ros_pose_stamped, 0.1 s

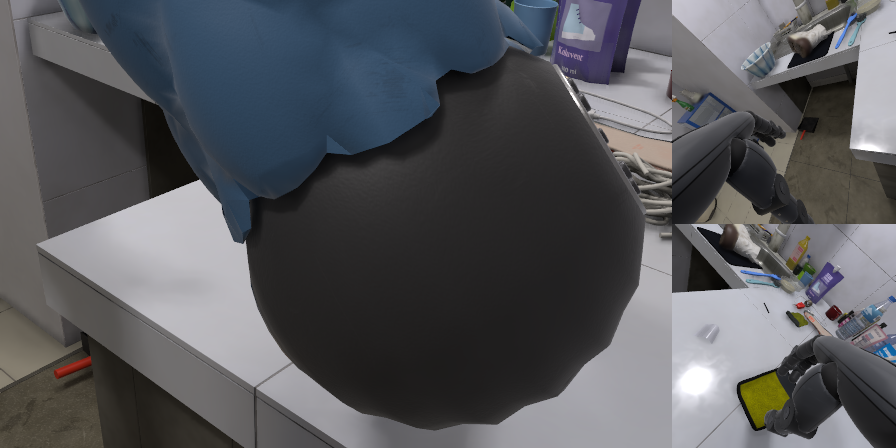R 280 -474 143, 0 0 -100, 87 -49 0, 48, tips 17 16 124, 27 80 125, 6 81 124, -13 40 65. L 360 -41 186, 0 0 -100, -100 0 0, 96, tips 17 13 122, 29 -106 123, 6 -107 125, -18 -107 121. Camera -282 -376 409, 87 -8 -48, -7 -100 4
right_pose: {position: {x: 0.2799, y: -0.4742, z: 0.1428}, orientation: {x: -0.862, y: -0.507, z: -0.001, w: 0.001}}
right_gripper: {position: 0.0483}
right_thumb: {thumb_x: 0.0170, thumb_y: 0.0160, thumb_z: 0.1235}
right_index: {index_x: 0.0266, index_y: 0.0801, index_z: 0.1246}
right_middle: {middle_x: 0.0056, middle_y: 0.0815, middle_z: 0.1242}
right_ring: {ring_x: -0.0131, ring_y: 0.0402, ring_z: 0.0653}
left_pose: {position: {x: 0.3605, y: -0.0413, z: 0.1862}, orientation: {x: 0.707, y: -0.707, z: 0.002, w: 0.000}}
left_gripper: {position: 0.0960}
left_thumb: {thumb_x: 0.0169, thumb_y: 0.0126, thumb_z: 0.1220}
left_index: {index_x: 0.0291, index_y: -0.1060, index_z: 0.1235}
left_middle: {middle_x: 0.0056, middle_y: -0.1069, middle_z: 0.1246}
left_ring: {ring_x: -0.0180, ring_y: -0.1070, ring_z: 0.1210}

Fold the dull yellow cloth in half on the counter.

right_pose: {position: {x: 0.2796, y: -0.5099, z: 0.1266}, orientation: {x: -0.919, y: -0.394, z: 0.003, w: 0.000}}
right_gripper: {position: 0.0382}
right_thumb: {thumb_x: 0.0180, thumb_y: 0.0260, thumb_z: 0.1215}
right_index: {index_x: 0.0256, index_y: 0.0731, index_z: 0.1236}
right_middle: {middle_x: 0.0056, middle_y: 0.0755, middle_z: 0.1232}
right_ring: {ring_x: -0.0131, ring_y: 0.0402, ring_z: 0.0643}
left_pose: {position: {x: 0.3606, y: -0.0412, z: 0.1861}, orientation: {x: 0.707, y: -0.707, z: 0.001, w: 0.000}}
